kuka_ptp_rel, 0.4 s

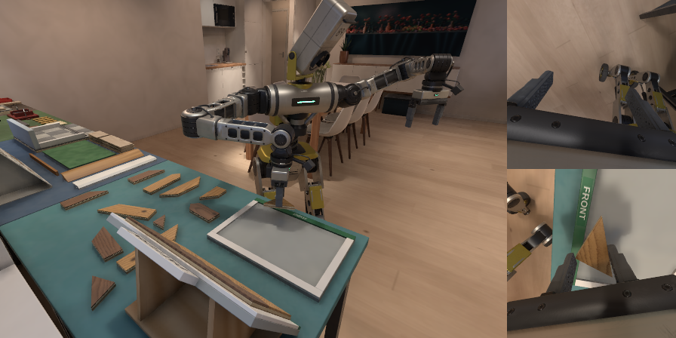R joints 86 50 -90 110 -94 88 -5, 416 -198 78, 0 0 -100, 91 -41 0, 48. L joints 21 109 -3 118 115 -98 26, 297 396 250, 0 0 -100, 0 -100 0, 110. Torso joints 380. Base. Camera 1096 -435 531, -88 19 -44, 22 98 -1

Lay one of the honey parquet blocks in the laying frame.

R: PTP_REL {A1 -0.76, A2 -15.52, A3 1.33, A4 -19.17, A5 -0.45, A6 0.60, A7 31.16}
R: GRIP(43.4)
L: PTP_REL {A1 0.20, A2 -0.14, A3 -0.35, A4 0.14, A5 -0.19, A6 0.10, A7 0.04}
SET_torso({t1 1.3})
